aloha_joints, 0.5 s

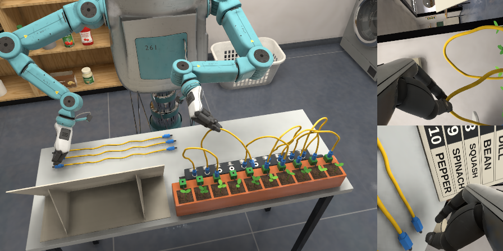R joints 46 78 -83 123 1 -71 64, 390 -452 51, 3 -57 -82, 100 2 2, 12, tips 15 28 124, 15 66 125, 6 44 74. L joints 73 19 -82 110 -11 -105 30, 558 106 267, 56 67 -50, -83 45 -32, 0, tips 16 -38 125, 17 -52 126, 6 -45 63. Torso joints 332. Base. Camera 1203 -108 987, -68 13 -72, 20 98 -1
[1.265, 0.324, -1.431, 1.925, -0.187, -1.837, 0.522, 0.00, 0.016, -0.038, 0.125, 0.017, -0.052, 0.126, 0.006, -0.045, 0.063, 0.805, 1.365, -1.456, 2.142, 0.025, -1.236, 1.115, 0.12, 0.015, 0.028, 0.124, 0.015, 0.066, 0.125, 0.006, 0.044, 0.074, 0.332, 0.000, 0.000, 0.000]

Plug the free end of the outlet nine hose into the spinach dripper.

[1.256, 0.316, -1.439, 1.923, -0.199, -1.841, 0.528, 0.00, 0.020, -0.078, 0.102, 0.025, -0.012, 0.100, 0.006, -0.044, 0.063, 0.805, 1.365, -1.456, 2.141, 0.025, -1.236, 1.115, 0.12, 0.015, 0.028, 0.124, 0.015, 0.065, 0.125, 0.006, 0.044, 0.075, 0.332, 0.000, 0.000, 0.000]
